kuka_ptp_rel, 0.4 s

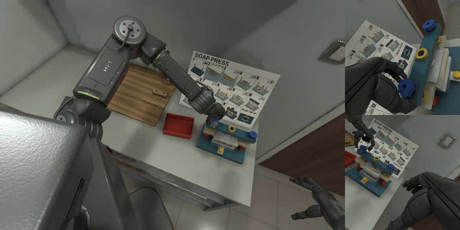R joints 62 54 -47 98 94 -69 -4, 542 -187 251, -10 26 -96, 72 68 12, 81, tips 13 -10 103, 18 89 104, 3 90 105, -11 90 102, -24 88 86. L joints 115 43 -128 116 58 -56 87, 533 167 173, -2 0 -100, -100 -3 2, 44, tips 13 -11 104, 20 -67 105, 5 -68 105, -8 -34 55, -18 -32 49. Torso joints 788. Base. Camera 187 -57 753, 29 47 -83, 88 -47 4

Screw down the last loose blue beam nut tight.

R: PTP_REL {A1 0.18, A2 -0.02, A3 0.01, A4 0.15, A5 -0.04, A6 -0.13, A7 0.24}
L: PTP_REL {A1 2.87, A2 -17.98, A3 -5.46, A4 -14.04, A5 25.60, A6 -15.54, A7 34.36}
L: GRIP(41.1)
L: SET_thumb({thumb_x -0.9, thumb_y -2.1, thumb_z 0.0})
L: SET_index({index_x 0.0, index_y 2.9, index_z 0.0})
L: SET_middle({middle_x 0.0, middle_y 1.9, middle_z 0.0})
L: SET_little({little_x -0.2, little_y -0.9, little_z 1.3})
SET_torso({t1 -1.2})
